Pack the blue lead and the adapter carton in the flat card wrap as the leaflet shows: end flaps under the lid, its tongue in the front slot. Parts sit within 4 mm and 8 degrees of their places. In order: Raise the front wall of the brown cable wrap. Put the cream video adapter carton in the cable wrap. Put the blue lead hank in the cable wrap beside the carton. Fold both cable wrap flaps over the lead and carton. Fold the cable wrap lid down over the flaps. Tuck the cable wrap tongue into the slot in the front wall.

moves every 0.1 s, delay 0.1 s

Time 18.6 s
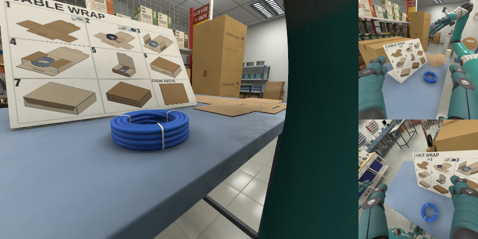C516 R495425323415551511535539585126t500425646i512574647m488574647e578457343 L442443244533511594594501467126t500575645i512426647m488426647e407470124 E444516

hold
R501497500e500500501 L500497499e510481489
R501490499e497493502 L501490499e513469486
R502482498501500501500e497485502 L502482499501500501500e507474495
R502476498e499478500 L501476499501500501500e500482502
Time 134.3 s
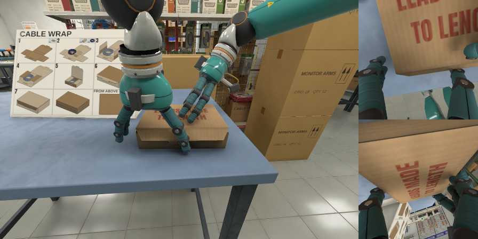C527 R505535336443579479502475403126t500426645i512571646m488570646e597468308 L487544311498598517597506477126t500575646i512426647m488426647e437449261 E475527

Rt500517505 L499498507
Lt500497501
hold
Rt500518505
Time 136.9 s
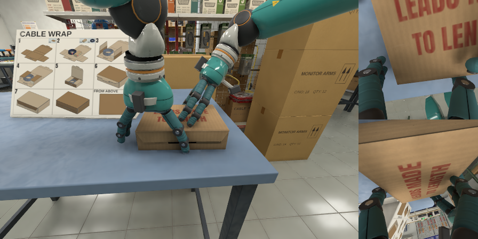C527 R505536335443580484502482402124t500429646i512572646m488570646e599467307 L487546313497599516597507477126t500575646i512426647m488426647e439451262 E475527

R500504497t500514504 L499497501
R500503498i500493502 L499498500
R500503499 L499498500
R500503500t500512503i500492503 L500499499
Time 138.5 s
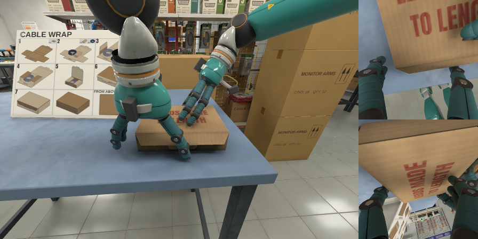C527 R505537337443580482502480402120t500432646i512569647m488570646e597468307 L487545307499598521597506478126t500575646i512426647m488426647e436446259 E475527

R500501500500500500500t500497499i500494502 L500498501502501500500
R499499498497501500500t500498499 L498494502504503499500
R499497498496502500500i500495502 L498492503505504498500
R499497498496501500500t500499500i500497501 L499492503505504498500
R500498498i500500501 L500495504504503499500
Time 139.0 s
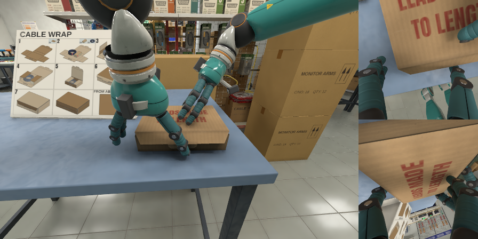C527 R505536336443579479501476403121t500429645i512565648m488570646e597468308 L487543308501597526597505474126t500575646i512426647m488426647e434444258 E475527

R500499498499500500500i500502499 L500499505
R500500497i500503499 L500501506
Ri500503498 L500501507t500499500
R500501498i500504499 L500501506
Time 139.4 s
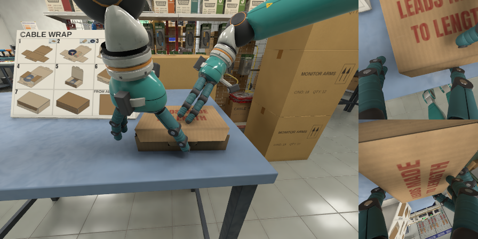C527 R504535335443579478501473404124t500426645i512566648m488570646e597468308 L487542309503596529596505472126t500576646i512426647m488426647e434443258 E475527

R500501498t500503501i500504499 Lt500499500
Rt500504501 Lt500499500
Rt500505501i500502499
Rt500506502i500502499
R500501498501500500500 L500501502501499500500t500498500
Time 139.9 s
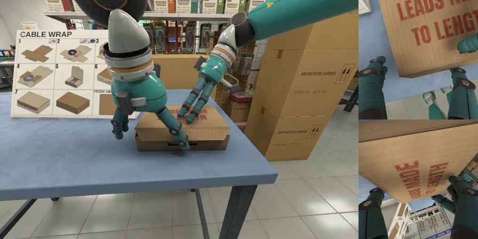C527 R505535335443579478501474404126t500426644i512570647m488570646e597468308 L487542311503596529596505471126t500576645i512426647m488426647e434444258 E475527

R500501498502500501500t500506503 L500503503502499500500
R500502497503500500500t500507502 L500504504502500499500
R500503496504500500500t500507502 L500503505502500499500t500498501
R500504496504499500500 L500502506
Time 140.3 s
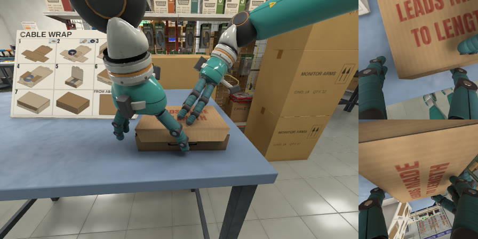C527 R505536335443580481501477403126t500427645i512572646m488570646e598468307 L487543311504595531595505470126t500575644i512426647m488426647e434445258 E475527

R500504495504499500500t500507502 L500501506502499500500
R500504496i500499501 L500499505502499499500
R500503496502500500500t500508503i500498501 Lt500498502
hold
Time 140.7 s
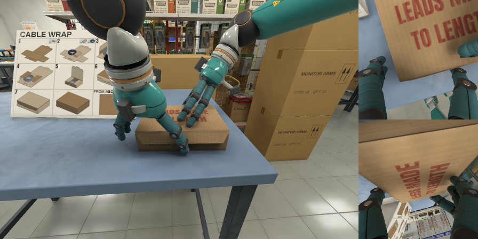C527 R504536334442580484501481402126t500427645i512573646m488570646e599467307 L487544312505594533595506468126t500576645i512426647m488426647e434446259 E475527

Rt500508503 Lt500497502
Ri500497502 L500498504
Rt500509503i500496502 L499498505
R500504496 L499498506t500496501
R500505496502499499500t500509503 L499497507
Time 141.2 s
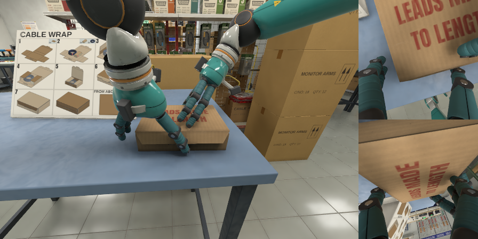C527 R505536334442580484500481402126t500427645i512573646m488570646e599467307 L487544312505594533595506468126t500576645i512426647m488426647e434446259 E475527

R500505495t500510503i500495501 L500497507
L500496507
R500505495502499500500 L499496507t500496502
Rt500511503i500494502
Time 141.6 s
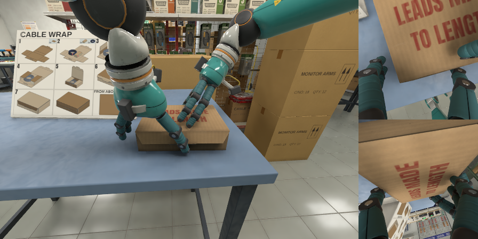C527 R505536334442580485500481402126t500427645i512572646m488570646e599466307 L487545312505595532594506467126t500576645i512426647m488426647e434446259 E475527

Lt500495502
Rt500512503
R500505497500499499500i500493502 L499496505
R500503498497499499500i500493503 L499496501
R500501499497499500500t500513504i500492503 L499496500t500495502
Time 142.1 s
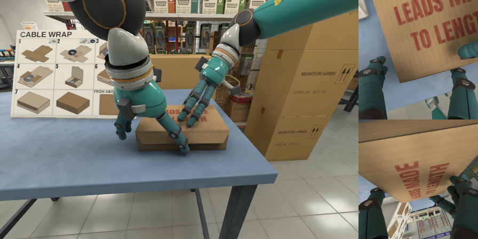C527 R505536334442580484500481402126t500427645i512572646m488570646e599467307 L487544313505594532594506467126t500576645i512426647m488426647e434446259 E475527

R499500498498499500500 L499496501
R499500497499499500500 L500496502
L500497504
R500502496 L499499506
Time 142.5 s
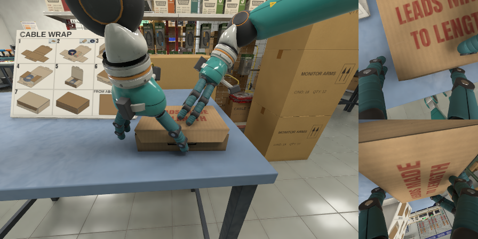C527 R505536335443580481501477403124t500428646i512570647m488570646e598467307 L487544312505594533595506469126t500574646i512426647m488426647e433445258 E475527

R500502496501500500500 L499499506t500497501
L499499506
R499502495501499500500 Lt500498501
Rt500512503
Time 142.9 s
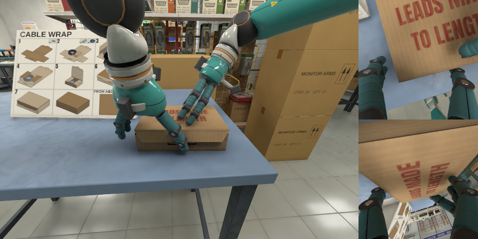C527 R505536335442580481500477403125t500428645i512570647m488570646e598467307 L487544313505594533595506468126t500574646i512426647m488426647e433446258 E475527

Ri500495501
hold
R500503496501499500500t500513503 L500498504
R500503496502499500500i500496501 L500499505
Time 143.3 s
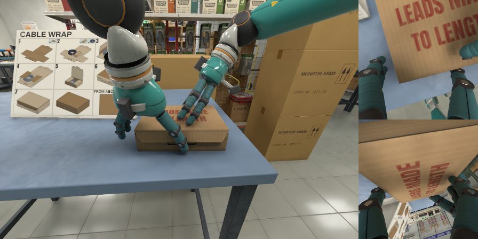C527 R505536334442580482501478402125t500428645i512570647m488570646e598467307 L487544313505594533595506468126t500575646i512426647m488426647e433446259 E475527

R500504495 L500499505
R500504495502499500500 L500499504
Lt500498500
L500498504
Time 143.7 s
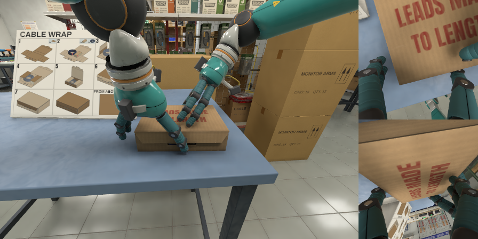C527 R505536334442580484501480402124t500429645i512570646m488570646e599467307 L487545313505594533595506468126t500574646i512426647m488426647e434446259 E475527

Ri500495502 Lt500499500
hold
hold
R500504495501499499500 L500497504
R500504495502500499500 L500497505t500499501
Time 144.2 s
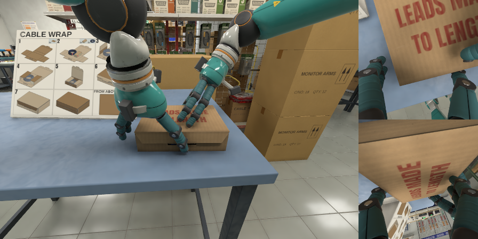C527 R505536334442580484501480402124t500429645i512571647m488570646e599467307 L487545313505594533595506468126t500575645i512426647m488426647e434447259 E475527

hold
R499504495501499500500t500511503 L500497504
R499504496
hold
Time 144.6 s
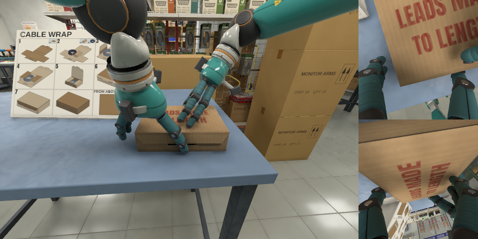C527 R505536334442580485500481402124t500429645i512571647m488570646e599467306 L487545313505594533595506468126t500575646i512426647m488426647e434447259 E475527

hold
L500496505
R500503495502499500500 L500495506
Rt500510503 L500495507
R500504495t500510504i500494502
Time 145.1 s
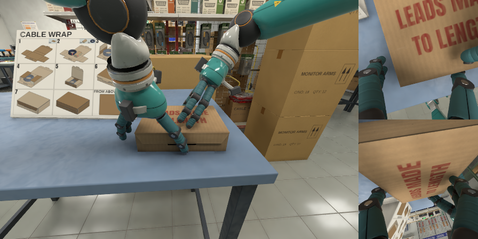C527 R505536334442580485501482402124t500429645i512571647m488570646e599467306 L487545314505595532595506468126t500576646i512426647m488426647e434447259 E475527

hold
R499505495 L500495506
hold
Ri500495502 Lt500497501
Rt500512503
R499504494 L500496506
L500496507
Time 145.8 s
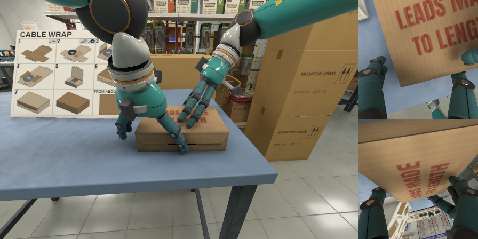C527 R505536334442580485500482402125t500428646i512570647m488570646e599466306 L487545314504595532594507468126t500576645i512426647m488426647e434447259 E475527

R499504494500499500500i500496501 L500497507
R499504495499499500500t500512503 L500498507
R499503495498499500500 L500498506t500496501
hold
